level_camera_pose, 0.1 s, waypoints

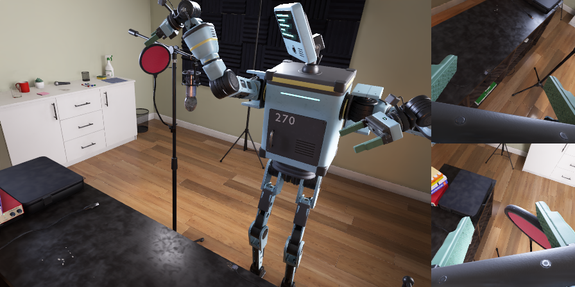R -262 111 1258, -78 56 30, 14 -31 94, 79. L 429 324 788, -86 50 4, 4 -1 100, 110. Camera 855, 2 41 91, 100 -6 0
R434528565422556530514469594079 L607581447414550504504499600110

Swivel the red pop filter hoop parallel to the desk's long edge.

R426526571426564519497468595079 L607581447413550505506499600110
